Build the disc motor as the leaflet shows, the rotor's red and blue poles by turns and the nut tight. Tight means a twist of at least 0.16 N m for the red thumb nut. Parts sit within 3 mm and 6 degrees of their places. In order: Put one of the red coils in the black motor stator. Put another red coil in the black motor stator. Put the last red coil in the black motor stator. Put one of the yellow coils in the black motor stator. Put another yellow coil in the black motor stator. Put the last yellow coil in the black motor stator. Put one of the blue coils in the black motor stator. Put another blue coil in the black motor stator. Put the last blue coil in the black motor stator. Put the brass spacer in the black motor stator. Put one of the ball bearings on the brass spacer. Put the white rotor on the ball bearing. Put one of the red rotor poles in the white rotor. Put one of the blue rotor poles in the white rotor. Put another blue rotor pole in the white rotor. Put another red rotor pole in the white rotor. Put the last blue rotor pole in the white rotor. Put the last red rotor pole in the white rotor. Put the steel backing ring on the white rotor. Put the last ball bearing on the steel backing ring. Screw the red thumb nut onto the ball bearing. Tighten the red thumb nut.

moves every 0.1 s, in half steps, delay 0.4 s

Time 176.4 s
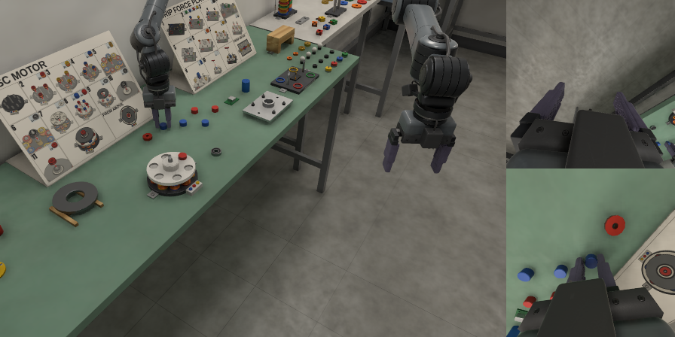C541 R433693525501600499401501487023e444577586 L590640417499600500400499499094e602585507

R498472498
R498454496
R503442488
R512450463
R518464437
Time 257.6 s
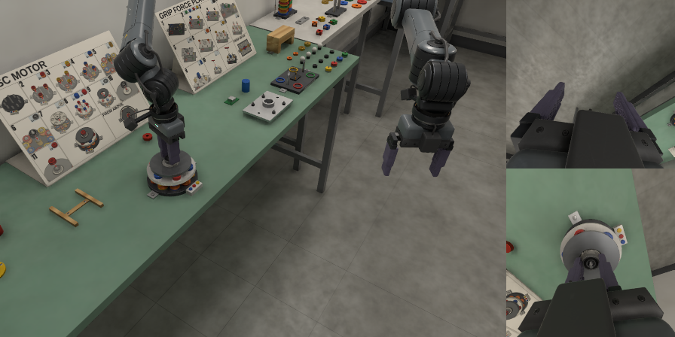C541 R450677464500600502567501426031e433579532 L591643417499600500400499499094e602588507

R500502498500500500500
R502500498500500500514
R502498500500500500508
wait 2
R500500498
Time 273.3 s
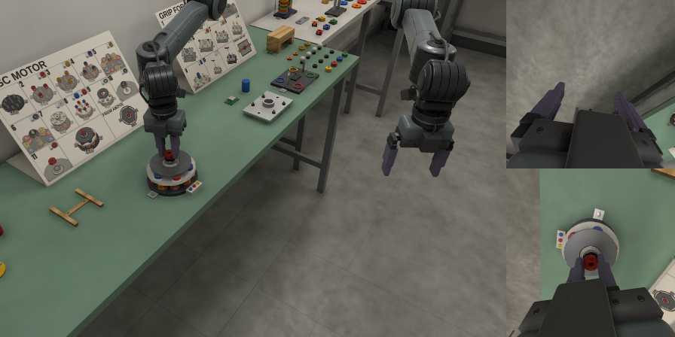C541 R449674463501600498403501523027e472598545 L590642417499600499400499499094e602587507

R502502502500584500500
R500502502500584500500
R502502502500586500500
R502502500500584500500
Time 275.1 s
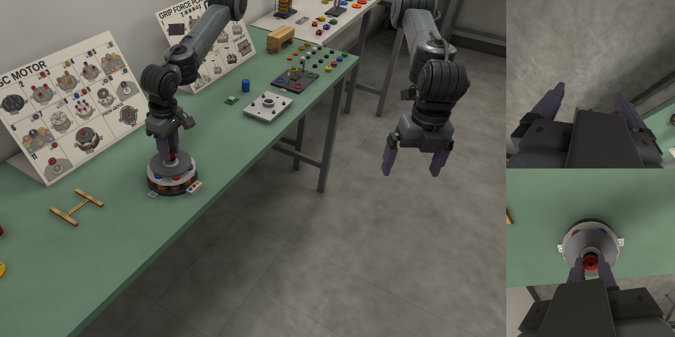C541 R449674463498600500547501588031e485599544 L590642417499600499400499499094e602587507

R500498500500480500500
R500500500500462500500
R498500500500440500500
R498498500500424500500
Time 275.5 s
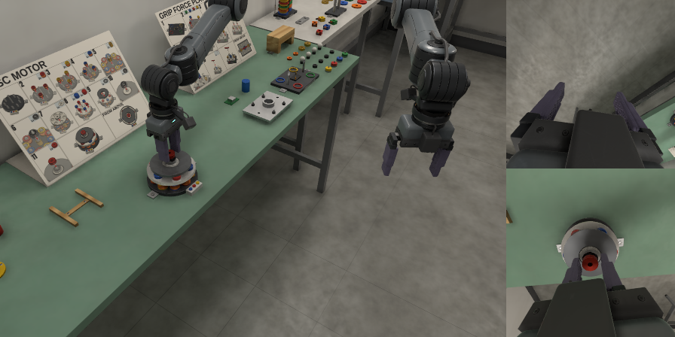C541 R449674463498600500546501589038e485599544 L590642417499600500400499499094e602587507

R498498500500418500500
R500500500500416498500
R500502500500416498500e478498501
R500500500500416500500
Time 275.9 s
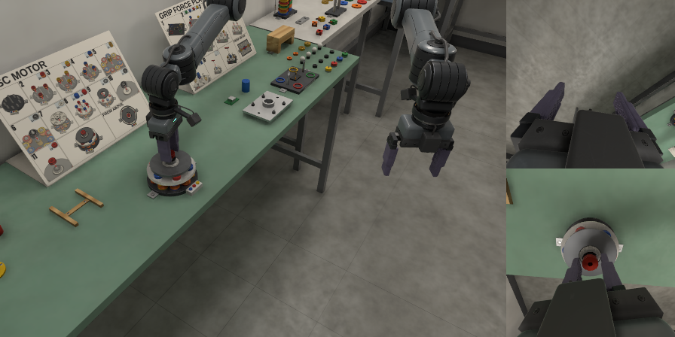C541 R449674463498600499512501599038e483599545 L591642417499600500400499499094e602587507

R498500500500416500500
R502502500500416498500
R502500498500416498500
R500498498500418500500
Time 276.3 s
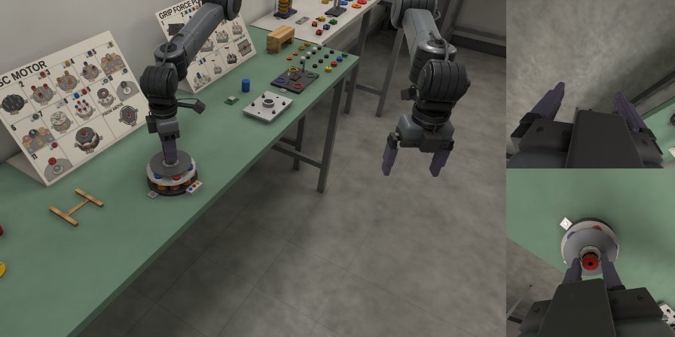C541 R449674463499600498449501586038e478599546 L591642417499600500400499499094e602587507

R498500500500434500500
R500500502500454500500
R502500500500476500500
hold
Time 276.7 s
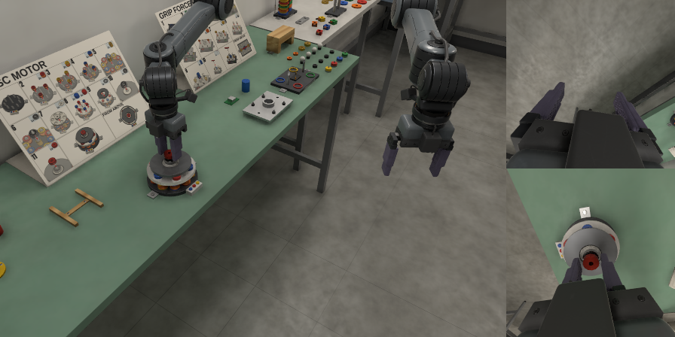C541 R450674463501600498407501537038e473598545 L591643417499600500400499499094e602587507

hold
hold
R500500500500480500500
R500500500500456500500
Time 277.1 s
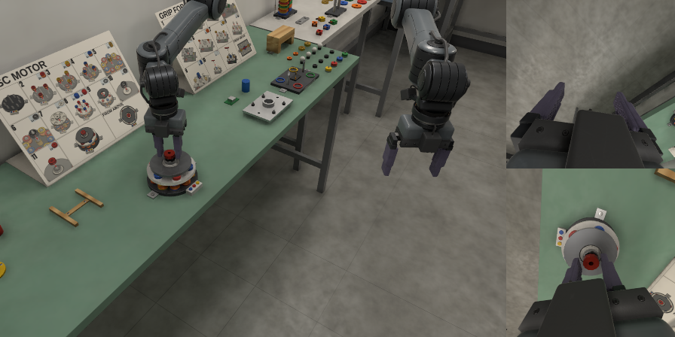C541 R450674463501600498400501508038e470598545 L590643417499600500400499499094e602587507

R498500500500434500500
R500500500500418498500
R500500500500410500500
R498500500500408500500
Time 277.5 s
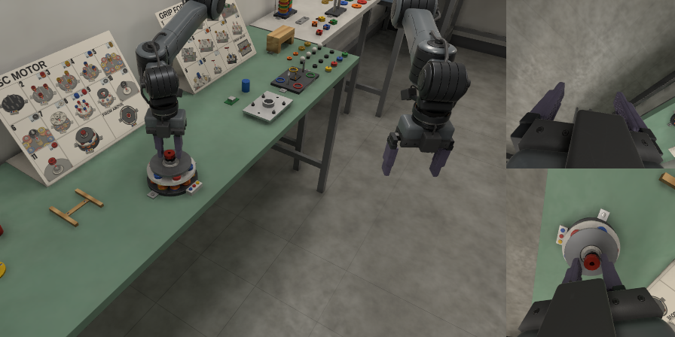C541 R450674463501600499400501491038e468597544 L591643417499600500400499499094e602587507

R498500502502408500500
R500500500502408500500
R500500500500408498500
R500500500500408498500
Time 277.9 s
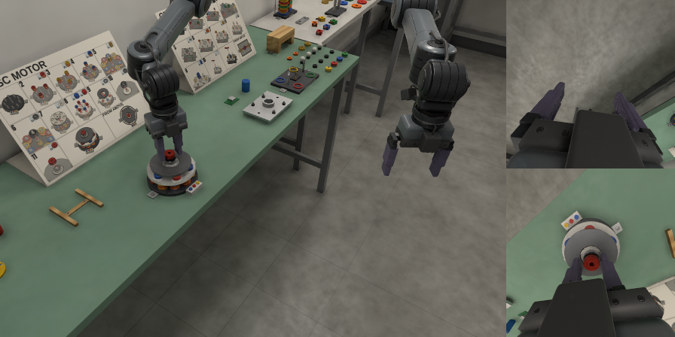C541 R450674464501600499428501431038e458595542 L591643417499600500400499499094e602587507

R500500498500408500500
R502500498500408500500
R500500500500408498500e465476486
R500498500500408498500
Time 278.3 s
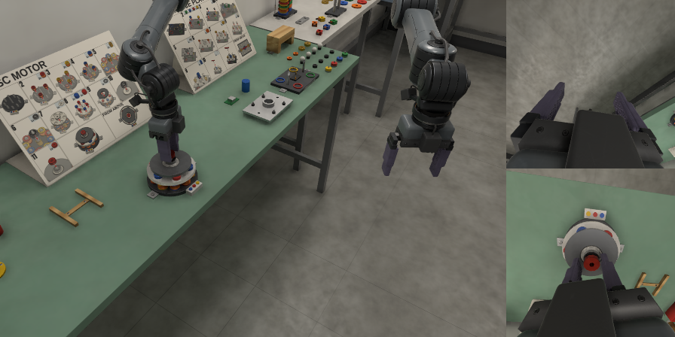C541 R450674464501600501491501400038e446589539 L590643417499600500400499499094e602587507

R500500500500408500500
R500500500500408500500
R500500500500408500500
R500500500500408500500e479480485
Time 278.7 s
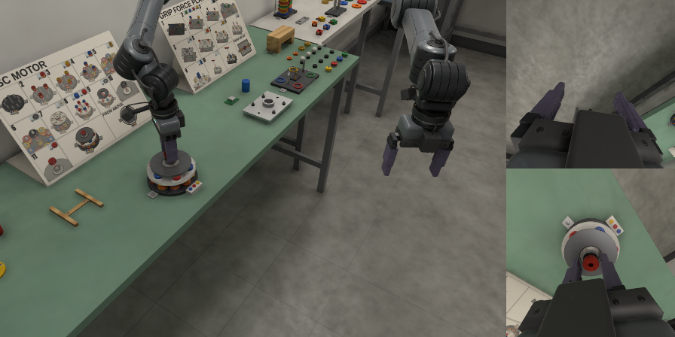C541 R450674464501600502559501419038e437583535 L590643417499600500400499499094e602587507

R502500500500406500500
R502500500500406498500
R500498500500408500500
R498500502500408500500e485482487
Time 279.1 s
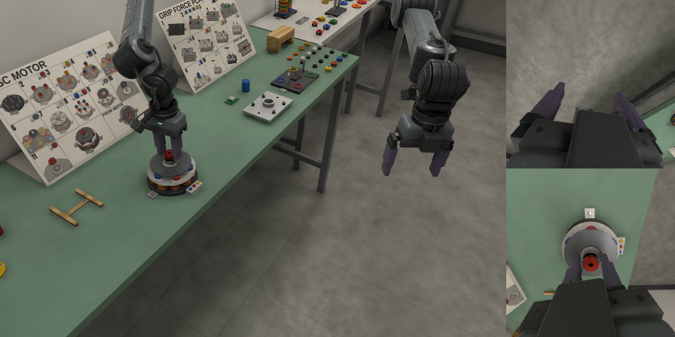C541 R449674464499600502597502478038e431578531 L590643417499600500400499499094e602587507

R500500500500408500500
R500500500500412500500
R500500498500428500500
R500500498500448500500
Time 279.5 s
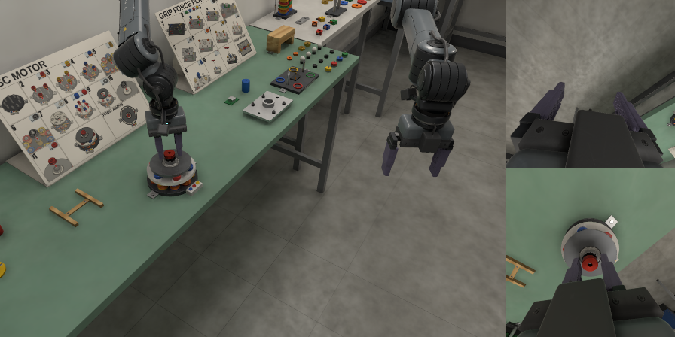C541 R449674464498600501588502548038e427573528 L590643417499600499400499499094e602587507

R500500500500472498500
hold
R500500502
hold
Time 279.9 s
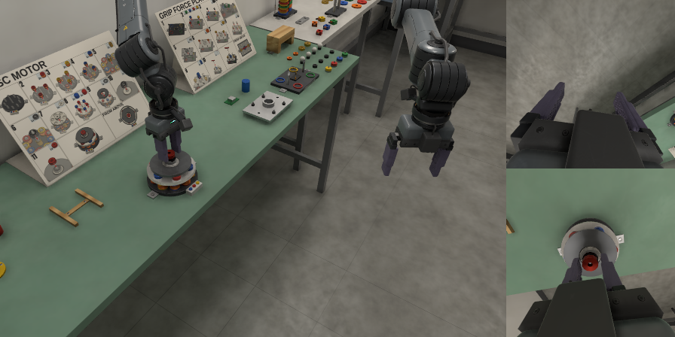C541 R449674463498600499550502587038e425570525 L590643417499600500400499499094e602587507

hold
hold
R500500498
R500500498500500500485
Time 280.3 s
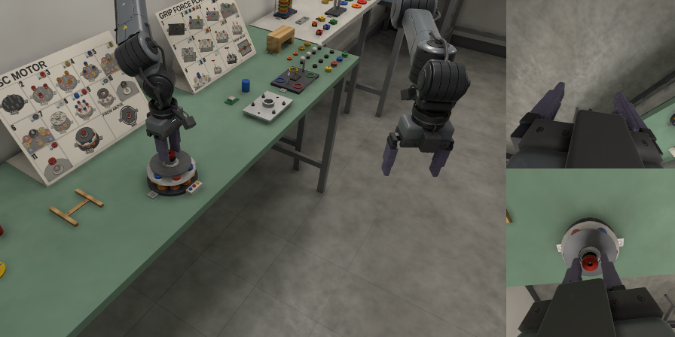C541 R449674464499600499546501589038e424569525 L591643417499600500400499499094e602587507

R500498498
hold
hold
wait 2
R500500500500504500500
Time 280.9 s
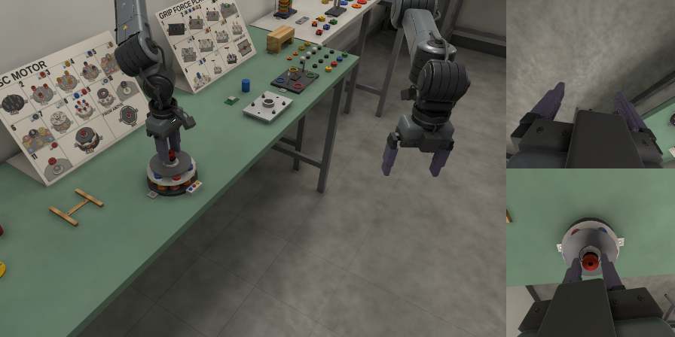C541 R449674463499600499546501589038e425569525 L590643417499600500400499499094e602587507

R500502500500520500500
R498502500500542500495
R500502500500570500500e513518513
R498502500500590502500
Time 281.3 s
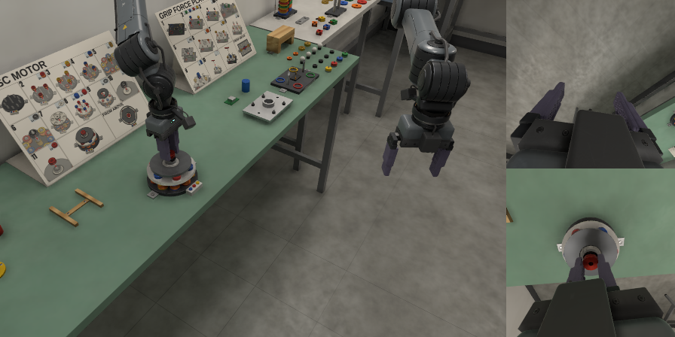C541 R449674463499600499547501588027e425569524 L590642417499600500400499499094e602587507

R498502500500598500500
R498502500500598500500
R498502500500598500500e521526519
R498500500500598500500
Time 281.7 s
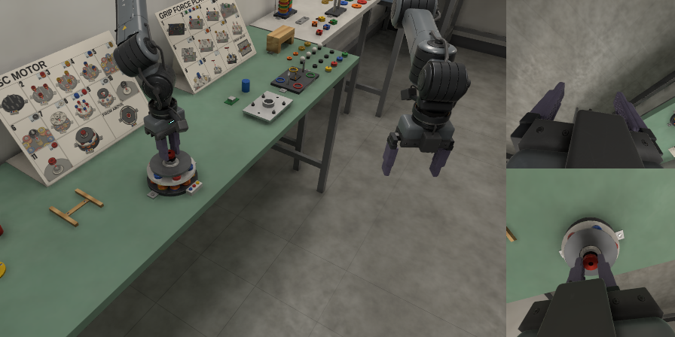C541 R449674463498600500578501563027e427572527 L590642417499600500400499499094e602587507

R498502500500598500500
R498502500500598500500
R498502500500598500500e531528518
R500502500500598500500
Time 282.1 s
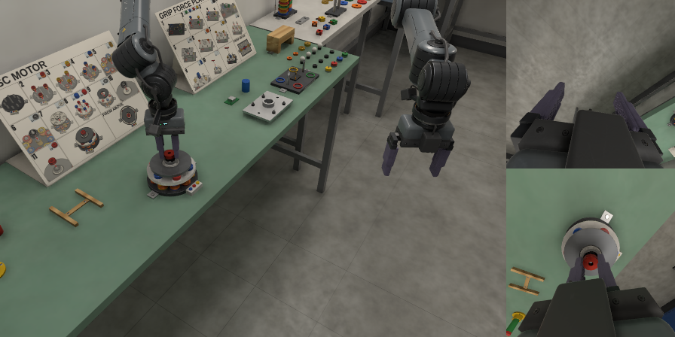C541 R449674463499600501600501492027e431577531 L591643417499600500400499499094e602587507

R500502500500598500500
R500502500500598500500
R500502500500598500500e543530517
R500502500500598500500
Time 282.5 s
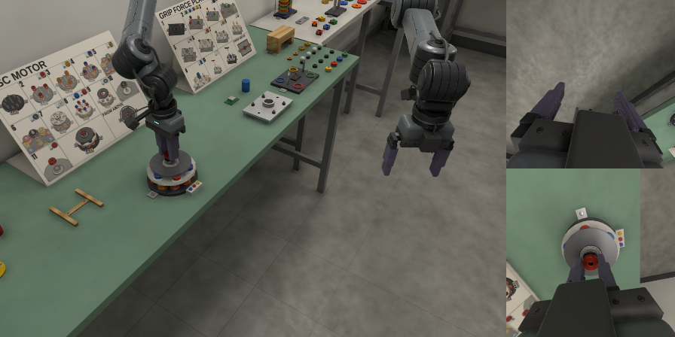C541 R449674463500600502567501426027e437583535 L591642417499600500400499499094e602587507

R500502498500598500500
R500502498500598500500
R500502498500598500500
R500502498500598500500e561524514
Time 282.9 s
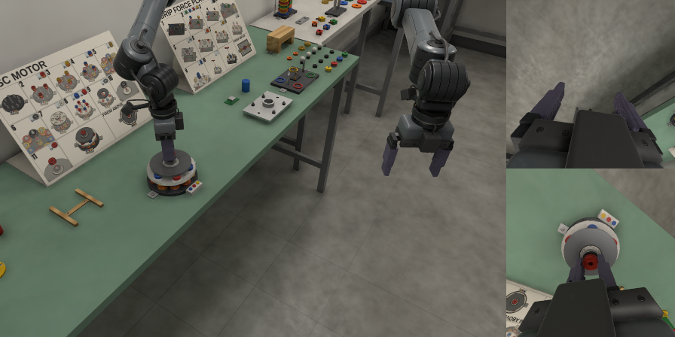C541 R449674464501600501498501400027e446589538 L591643417499600500400499499094e602587507

R500502498500598500500
R500502498500600500500
R500502498498600500500
R500502498498598500500
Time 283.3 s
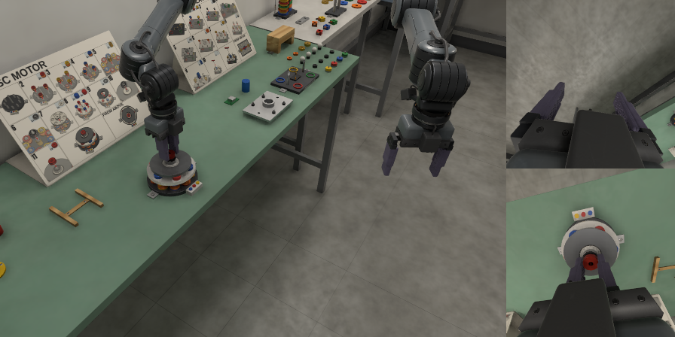C541 R449674464502600500430501428027e458594541 L591643417499600500400499499094e602587507

R500502498500598500500
R500502496500598500500
R500502496498598500500
R500502496498598500500
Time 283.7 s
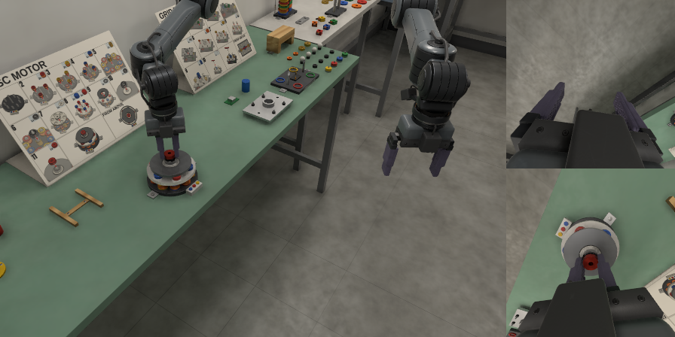C541 R450674463501600499400501496027e469598544 L591643417499600500400499499094e602587507

R498502498500598500500
R498502498498598500500
R498502498498598500500
R498500500500598500500
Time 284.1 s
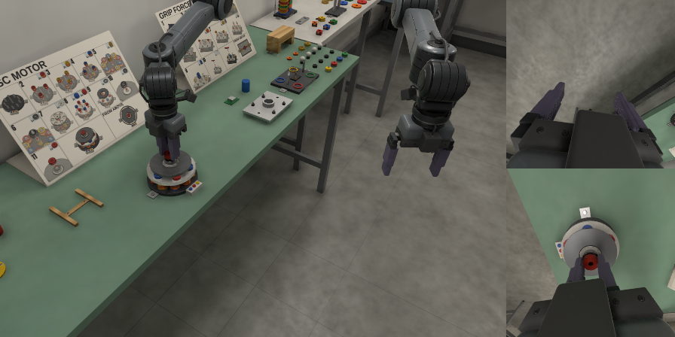C541 R450674463500600498425501566027e477599546 L591643417499600500400499499094e602587507

R498500500500598500500
R498500500500598500500
R498500500500598500500
R498500500500594500500e513500491
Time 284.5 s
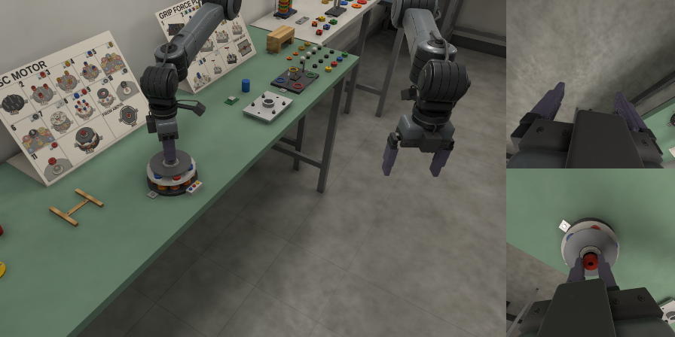C541 R449674463499600499490501599027e483599545 L591642417499600500400499499094e602587507

R498500500500576500500
R498500500500554500500
R498500502500530500500
hold
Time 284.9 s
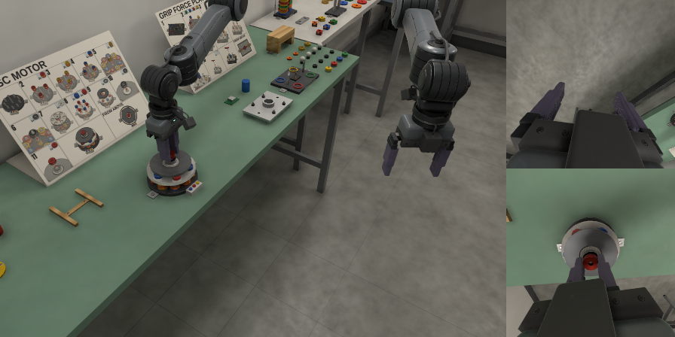C541 R449674463498600500561501579027e486599543 L591642417499600499400499499094e602587507

hold
R500500502500498500515
R500500502500498502511
hold
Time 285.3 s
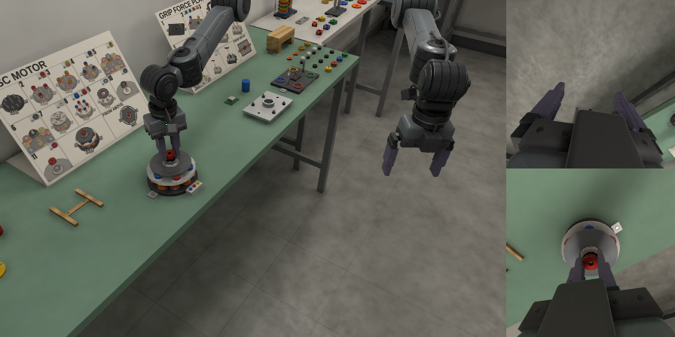C541 R449674463499600501585501553027e487599541 L591642417499600499400499499094e602587507

hold
R500500498500496500500
R500500498500478500500
R500500500500456500500
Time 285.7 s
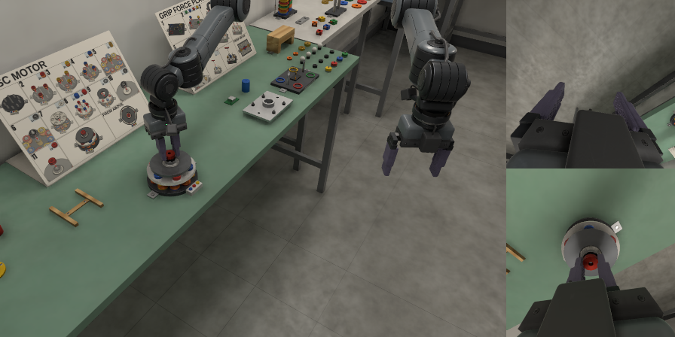C541 R449674464498600501585501553038e487599542 L590642417499600500400499499094e602587507

R500500500500430500500
R500500500500412498500
R500500500500404498500
R500500500500402500500
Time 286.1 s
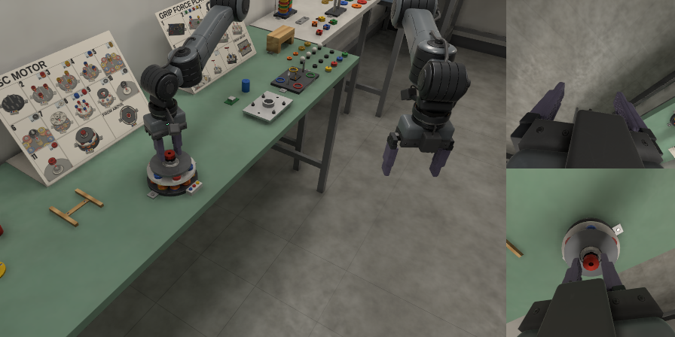C541 R449674463498600501574501567038e486599543 L590642417499600500400499499094e602587507

R500500500500404500500
R498500500500404498500
R500500500500402498500
R500500500500402500500
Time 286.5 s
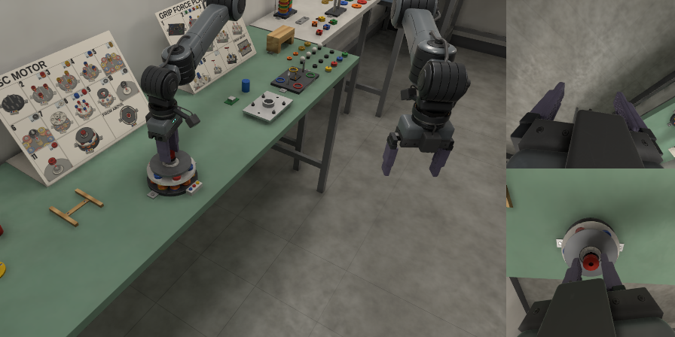C541 R449674463498600499512501599038e483599545 L591643417499600500400499499094e602587507

R500500500500404500500e470498498
R500500500500404498500
R500498498500404498500
R500498498500404500500
